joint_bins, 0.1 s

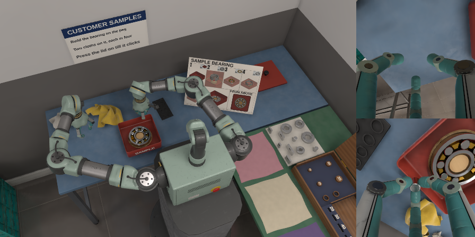R joints 98 -7 -102 67 -107 97 112, 516 113 99, 1 -1 -100, -35 94 -1, 13, tips 0 -15 145, 12 7 145, -13 7 145. L joints 110 64 -105 91 -119 114 -94, 485 438 165, 0 0 -100, 12 -99 0, 45, tips 0 30 147, 27 -15 146, -26 -15 147. Torso joints 305. Base. Camera -448 269 1560, 50 -19 -84, -35 -94 1

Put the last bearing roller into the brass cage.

128 123 129 130 127 128 136 0 128 128 128 128 128 128 128 128 128 128 128 128 128 128 128 128 79 128 128 128 128 128 128 128 128 128 128 128 128 128
